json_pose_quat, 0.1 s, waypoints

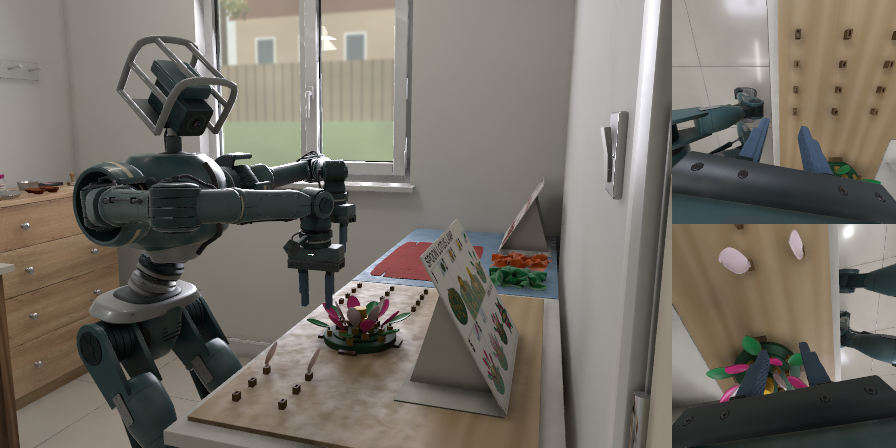R 453 -43 125, -1 3 -100, -98 -18 0, 42. L 301 310 158, 0 0 -100, 100 -7 0, 41. Base. Camera 1065 -1068 496, -48 86 -17, 88 48 0
{"right": {"position": [0.453, -0.043, 0.125], "rotation": [0.008, -0.768, 0.641, 0.011], "gripper": 0.042}, "left": {"position": [0.301, 0.310, 0.158], "rotation": [0.001, 0.731, 0.682, 0.002], "gripper": 0.041}, "base": [0.000, 0.000, 0.000]}

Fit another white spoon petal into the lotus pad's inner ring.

{"right": {"position": [0.447, -0.086, 0.118], "rotation": [0.007, -0.934, 0.357, 0.020], "gripper": 0.044}, "left": {"position": [0.301, 0.309, 0.158], "rotation": [0.001, 0.733, 0.680, 0.004]}, "base": [-0.001, 0.000, 0.000]}
